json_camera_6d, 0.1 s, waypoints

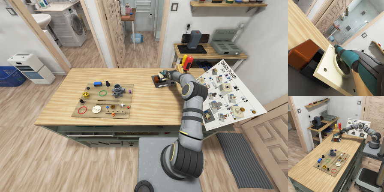R 192 -173 946, -1 41 91, -5 -91 40, 0, tips 54 80 67, 20 68 88, 4 71 93. Base. Head 0 53. Camera 678, 0 -60 -80
{"arm": {"position": [0.192, -0.173, 0.946], "rotation": [-0.999, 0.038, -0.029, -0.046, -0.913, 0.405], "gripper": 0.000, "thumb": [0.054, 0.080, 0.067], "index": [0.020, 0.068, 0.088], "middle": [0.004, 0.071, 0.093]}, "base": [0.000, 0.000, 0.000], "head": [-0.001, 0.924]}

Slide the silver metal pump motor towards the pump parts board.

{"arm": {"position": [0.191, -0.175, 0.942], "rotation": [-0.999, 0.041, -0.032, -0.051, -0.919, 0.391], "gripper": 0.000, "thumb": [0.054, 0.080, 0.067], "index": [0.020, 0.064, 0.086], "middle": [0.004, 0.070, 0.093]}, "base": [0.000, 0.000, 0.000], "head": [0.001, 0.924]}
